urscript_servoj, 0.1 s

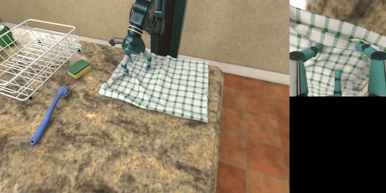R joints -4 16 122 -13 -95 -168, 491 -4 19, 6 -3 -100, -96 26 -7, 100, tips 0 -56 152, 53 30 152, -50 29 152. Torso joints 675. Camera 988 247 498, -57 -24 -79, -34 94 -4
servoj([-0.0618, 0.2744, 2.1218, -0.2313, -1.6563, -2.9303])
rq_move(82)
set_thumb([0.000, -0.056, 0.152])
set_index([0.053, 0.030, 0.152])
set_middle([-0.050, 0.029, 0.152])
set_torso([0.675])

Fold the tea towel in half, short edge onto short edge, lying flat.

servoj([-0.0504, 0.2663, 2.1162, -0.2221, -1.6397, -2.9337])
rq_move(47)
set_thumb([0.000, -0.063, 0.152])
set_index([0.065, 0.037, 0.151])
set_middle([-0.063, 0.036, 0.151])
